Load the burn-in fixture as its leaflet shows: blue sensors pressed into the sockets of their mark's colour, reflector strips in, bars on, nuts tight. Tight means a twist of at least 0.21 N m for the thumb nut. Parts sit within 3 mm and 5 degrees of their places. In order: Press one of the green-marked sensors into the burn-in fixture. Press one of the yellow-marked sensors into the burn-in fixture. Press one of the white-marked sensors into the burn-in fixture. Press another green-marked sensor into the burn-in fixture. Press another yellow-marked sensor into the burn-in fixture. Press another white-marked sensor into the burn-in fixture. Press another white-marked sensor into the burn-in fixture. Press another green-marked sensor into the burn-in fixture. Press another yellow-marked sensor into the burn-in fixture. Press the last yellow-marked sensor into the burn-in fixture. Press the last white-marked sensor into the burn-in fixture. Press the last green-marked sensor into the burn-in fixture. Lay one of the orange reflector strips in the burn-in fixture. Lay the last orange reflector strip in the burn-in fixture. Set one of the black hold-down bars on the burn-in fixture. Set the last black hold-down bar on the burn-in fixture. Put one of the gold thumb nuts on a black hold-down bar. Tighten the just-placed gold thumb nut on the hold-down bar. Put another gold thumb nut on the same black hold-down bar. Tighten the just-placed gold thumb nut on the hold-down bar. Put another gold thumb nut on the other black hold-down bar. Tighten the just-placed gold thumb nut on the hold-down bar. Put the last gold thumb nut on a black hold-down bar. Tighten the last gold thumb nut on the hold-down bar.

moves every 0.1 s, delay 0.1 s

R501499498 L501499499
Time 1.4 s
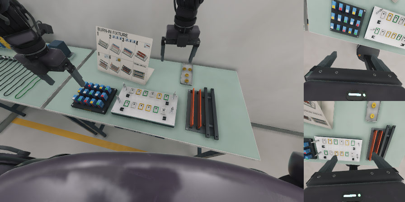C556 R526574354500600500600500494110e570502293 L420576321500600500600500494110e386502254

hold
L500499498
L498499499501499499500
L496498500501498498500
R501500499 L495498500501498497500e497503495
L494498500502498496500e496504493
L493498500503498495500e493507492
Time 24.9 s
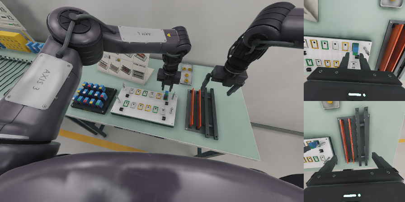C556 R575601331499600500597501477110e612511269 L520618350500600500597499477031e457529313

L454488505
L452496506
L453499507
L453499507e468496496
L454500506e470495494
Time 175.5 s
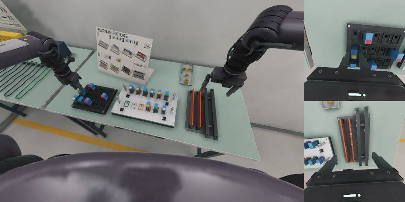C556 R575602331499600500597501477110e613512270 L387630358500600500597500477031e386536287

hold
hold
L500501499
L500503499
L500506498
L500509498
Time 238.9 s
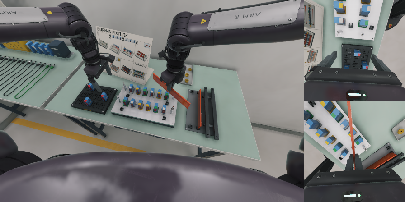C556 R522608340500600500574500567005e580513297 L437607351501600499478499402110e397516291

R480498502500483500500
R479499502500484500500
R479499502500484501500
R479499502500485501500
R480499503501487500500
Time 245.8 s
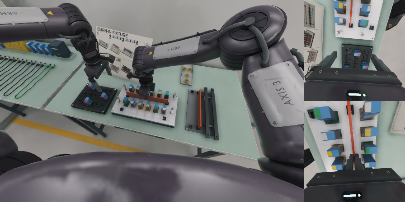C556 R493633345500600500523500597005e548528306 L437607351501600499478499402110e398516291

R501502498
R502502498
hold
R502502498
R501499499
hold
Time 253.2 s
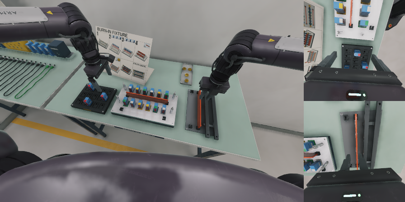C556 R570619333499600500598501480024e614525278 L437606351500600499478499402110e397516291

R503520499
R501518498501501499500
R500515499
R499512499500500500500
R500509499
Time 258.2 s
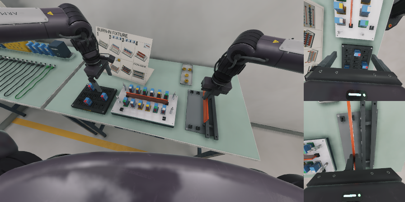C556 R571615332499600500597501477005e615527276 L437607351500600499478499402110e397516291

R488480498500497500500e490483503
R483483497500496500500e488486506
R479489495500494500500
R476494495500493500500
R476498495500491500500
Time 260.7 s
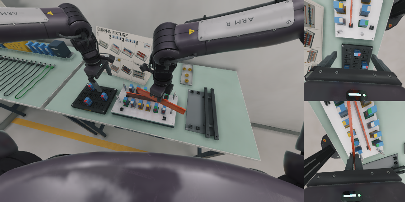C556 R508608323500600499548500588005e575512298 L437607351501600499478499402110e398516291

R476499496501488500500
R476499495500489501500
R476499495500491501500
R477502495500492500500e475500502
R478506496500494500500e475502502
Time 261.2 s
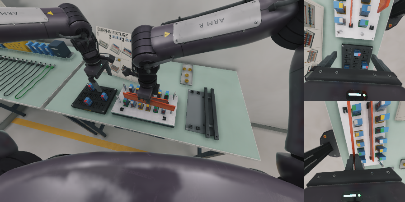C556 R495608321500600500528500596005e563512300 L437607351501600499478499402110e398516291

R482512496500496500500e479508505
R487517497e485515508
R493520498500499501500e490518508
R498521499
R500520499
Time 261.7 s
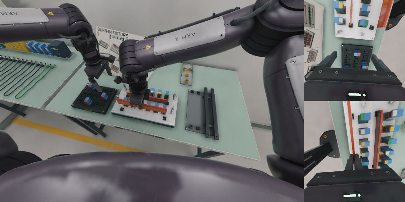C556 R487617320500600499523501597005e554516303 L437607351501600499478499402110e398516291

R501518499501500500500
R501516498
R500514498
R501512499
R502509499
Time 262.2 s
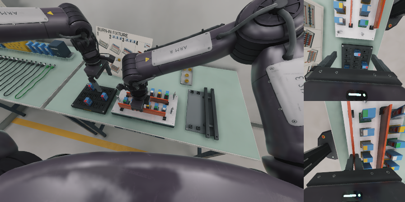C556 R486627320500600500523500597005e552523305 L437607351501600499478499402110e398516291

R501506499
R501503499
hold
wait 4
R502499499
hold
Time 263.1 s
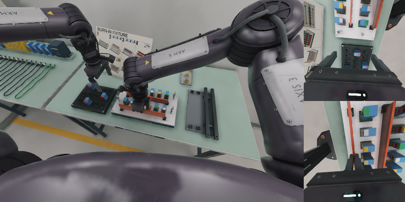C556 R487629321500600500523500597005e551525306 L437607351501600499478499402110e398516291

hold
hold
R501501498
R501502498
R501502498
R502502498
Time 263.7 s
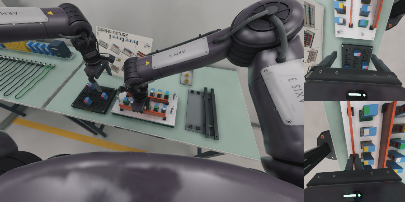C556 R487630320500600500523500597005e551525306 L437607351501600499478499402110e398516291

R502502498
R501501499
hold
R501500499
hold
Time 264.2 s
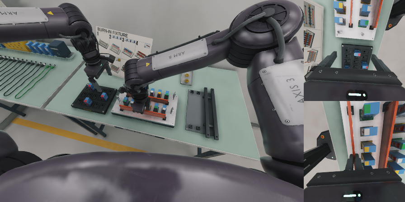C556 R487631320500600500523500597005e551526306 L437607351501600499478499402110e398516291

hold
hold
R500499499
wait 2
R501500499
R501501499
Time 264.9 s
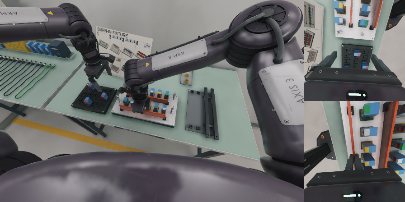C556 R487631320500600500523500597005e551526306 L437607351501600499478499402110e398516291

hold
R501500498
R501501498
R501501499
R501502499
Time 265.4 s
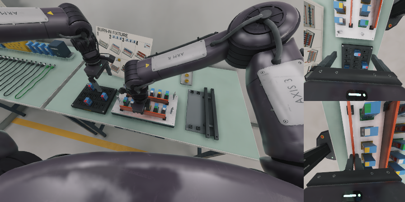C556 R487632320500600500523500597005e551526306 L437607351501600499478499402110e398516291

R501502499
hold
R500501499
R500501498
R501501498
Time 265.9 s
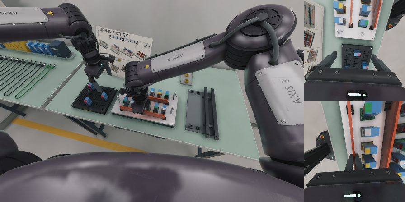C556 R487633320500600500523500597005e551527306 L437607351501600499478499402110e398516291

R501501498
R501502498
R501502499
R501502499
R501499499500500500500
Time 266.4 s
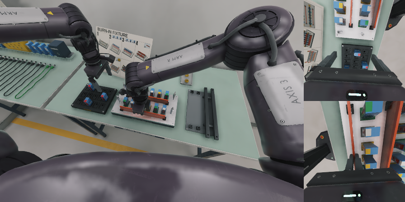C556 R487634320500600500523500597005e551528307 L437607351501600499478499402110e398516291

hold
hold
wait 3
R501499499500500500519
hold
hold
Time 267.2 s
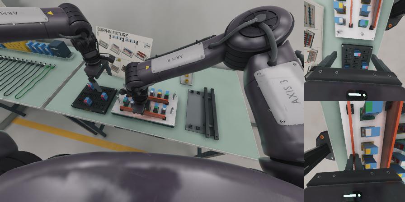C556 R487634320500600500523500597005e551528306 L437607351501600499478499402110e398516291

hold
R501500498
hold
hold
R501497499
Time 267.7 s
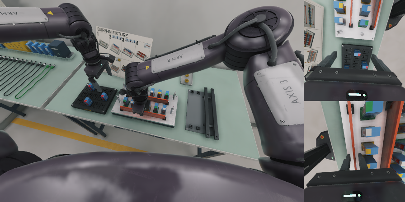C556 R487634320500600500523500597024e551528306 L437607351501600499478499402110e398516291

R501494499
R500490499
R500486499
R501482499
R501479499
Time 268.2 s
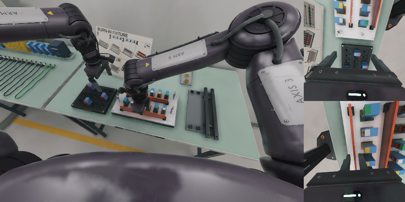C556 R487630320500600500523500597024e551526306 L437607351501600499478499402110e398516291

R502476499
R504474499
R510475499
R517479499500501500500e514486494
R524486501500502500500
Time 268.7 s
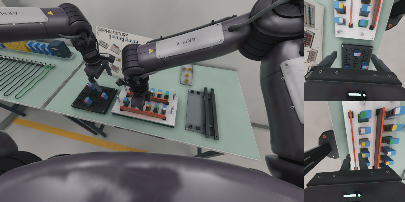C556 R489617320500600500523500597024e556519304 L437607351501600499478499402110e398516291

R527493502500504500500
R529497502499506500500
R529498502499507500500
R528499502500508500500
R528500502500510499504
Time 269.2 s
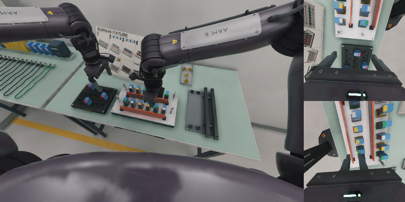C556 R503613322500600500531501595024e569516301 L437607351501600499478499402110e398516291

R529500502500512499500e521500495
R529500502500513500500e522500493
R529500502500514500500e523502493
R529500502500515500500e522504493
R529499501500516500500e522503492
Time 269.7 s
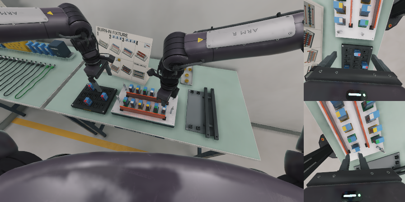C556 R518614324500600500552500585028e582517298 L437607351501600499478499402110e398516291

R529499501500516500500
R528499501500517500500
R529499500500518500504
R529500501500517500500
R529500502500517500500
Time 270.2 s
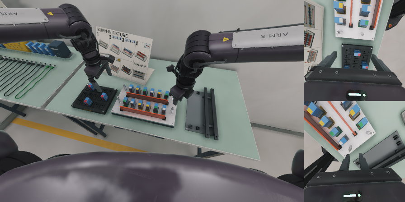C556 R534614325500600500577501564028e596519292 L437607351501600499478499402110e397516291

R530501501500518500500e517503488
R529501500500518500500e516503487
R528500501500518500500
R528499502500518499500
R528499502500517499500
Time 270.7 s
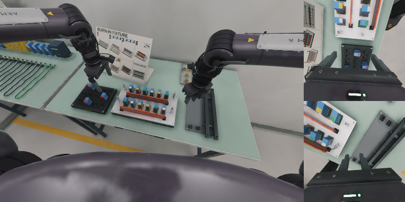C556 R549614326499600500594501534032e606521284 L437607351501600499478499402110e397516291

R527499501500516500500
R527499500500515500500
R528500500500515500504
R528500502500514500500e509503489
R528501503500513500500e507502490
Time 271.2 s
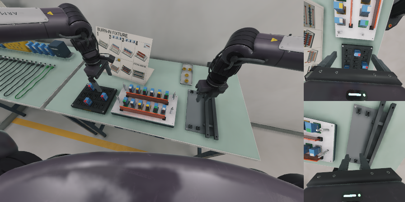C556 R566614328499600500600501501033e616525275 L437607351500600499478499402110e397516291

R527504502500511500500
R526508502500510499500
R522514502500508499500
R517520501500507500500
R510524500500505500503
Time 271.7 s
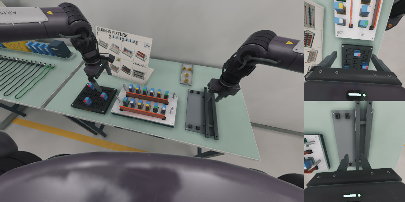C556 R579618330499600499599500483036e619528271 L437607351500600499478499402110e397516291

R505525499501503500500
R501523499501502500500
R500521499500501500494e496504509
R500518499e496503509
R500514499e498509506
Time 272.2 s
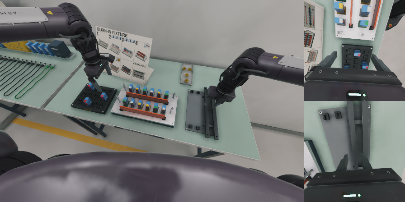C556 R582631330499600499597501477039e619533273 L437607351500600499478499402110e397516291

R500511499501500500504e500511503
R501508499e500509502
R500505499e499505503
R500503499
hold
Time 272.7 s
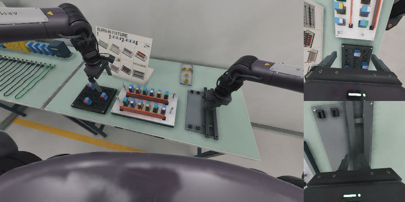C556 R582638330499600500597501477033e620537274 L437607351500600499478499402110e397516291

hold
hold
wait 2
R498499499
hold
hold
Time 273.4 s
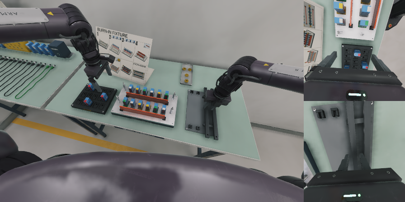C556 R582638330499600500597501477033e619537274 L437607351500600499478499402110e397516291

hold
R500502499
R500505499
R500508500
R500509500
R500508500
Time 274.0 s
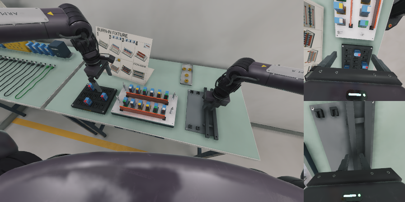C556 R582640330499600500597501477033e619538275 L437607351500600499478499402110e397516291

R500507500500500499500
R500505500
R500503499
hold
hold
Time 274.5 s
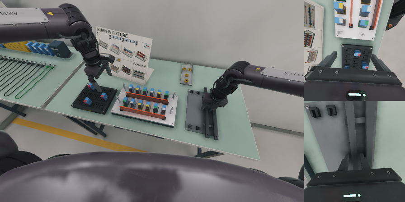C556 R582644330500600500597500477033e618540276 L437607351500600499478499402110e397516291

R499499499500500500467
hold
hold
hold
hold
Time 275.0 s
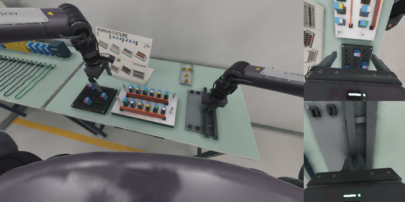C556 R582644330500600500597500477018e618540276 L437607351500600499478499402110e397516291

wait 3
R500497499
R500495499
R500491499
R500488499
R499485499
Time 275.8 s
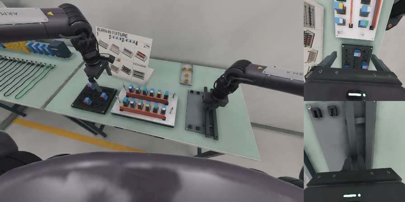C556 R582642330500600500597500477018e618539275 L437607351500600499478499402110e397516291

R499482499
R499478499
R499476499
R500475498
R500475498
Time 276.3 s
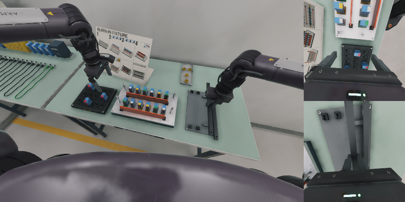C556 R582631330500600500597500477018e620536273 L437607351500600499478499402110e397516291

R500475498
R498475499
R495475501e496487502
R493477502500499500500e493483504
R488480503500497500500e491484508
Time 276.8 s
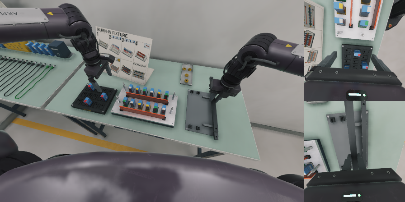C556 R581618331500600500597500477018e620531271 L437607351500600499478499402110e397516291

R483484504500496500500e488485512
R479489505500495500500e485484514
R478494506500493500500e484489516
R477497506500491500500e485493517
R476498506500490500500e485495517
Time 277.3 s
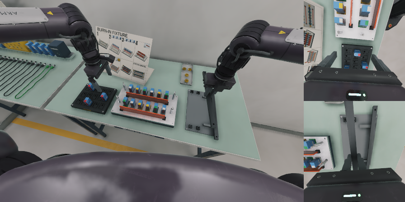C556 R571612334500600500599500488018e614523276 L437607351500600499478499402110e397516291

R476499506500488500500e484496517
R477499506500487501500e483497516
R477499506501486501500e483496515
R477499505501485500500
R477499505500484500500
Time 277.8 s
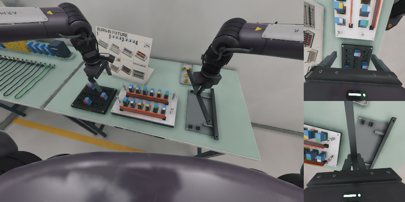C556 R558612338500600500599500513018e606520284 L437607351500600499478499402110e397516291

R477499506500484500500
R477499506501484500500
R477499506501483500500
R478498506500482500500
R478498505500482501500
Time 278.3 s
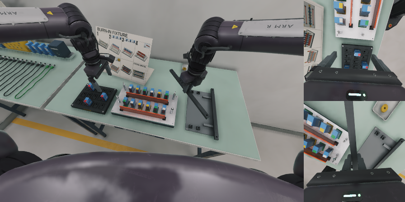C556 R545612342500600500590500544018e596519291 L437607351500600499478499402110e397516291

R477499505500482501500
R477499505500482500500e476496511
R478499505500483500500e476495510
R479498505501483500500
R478499505501483500500
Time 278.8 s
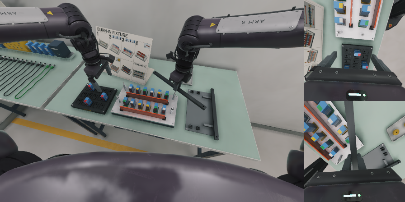C556 R532612345500600499570501572018e585517297 L437607351500600499478499402110e397516291

R478500505500484500500
R478499506500485500500
R478499506500486501500
R478498505501487501500
R477498504501488500500
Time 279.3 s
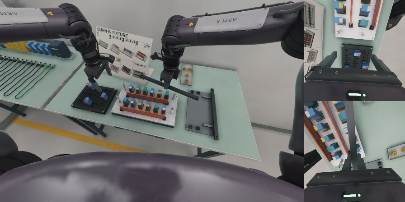C556 R519612349500600499545501589018e573517301 L437607351501600499478499402110e398516291

R477499504500489500500
R478500505500490500500
R479499506500491500500
R479499506500493500500
R478499506501495501500
